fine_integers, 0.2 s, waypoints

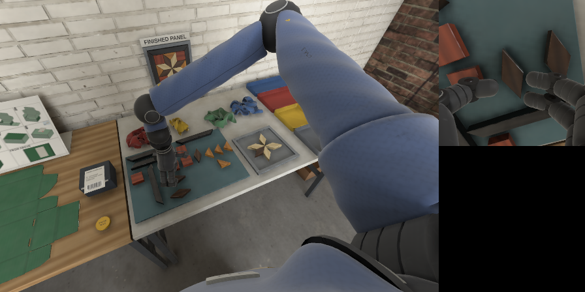R 615 27 849, 0 0 -100, -96 29 0, 34, tips 0 -29 159, 15 28 161, -15 28 160. Camera 132 -27 1540, 63 -21 -74, -31 -95 0
61520,2674,84909,18629,-25247,33,3441,0,-2925,15895,1517,2766,16068,-1517,2767,16035

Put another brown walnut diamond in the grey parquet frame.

61503,2878,84300,18647,-25301,-22,3483,0,-2988,15902,1517,2776,16060,-1517,2791,16023
